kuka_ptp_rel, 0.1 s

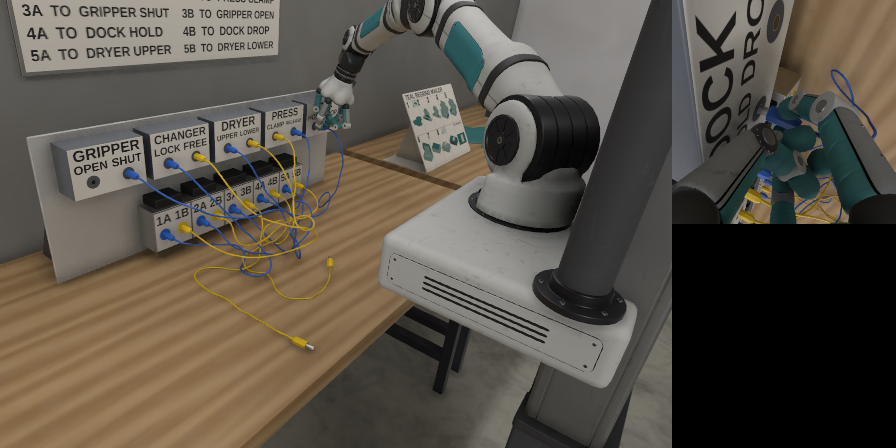R joints 35 59 51 -162 -57 -4, 732 -394 233, 34 7 -94, -73 64 -21, 29, tips 0 28 99, 10 -7 145, 16 22 108, -8 9 145, 15 5 118. Torso joints 784. Base. Camera -81 675 593, 51 -74 -45, -80 -60 9

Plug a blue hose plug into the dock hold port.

GRIP(22.6)
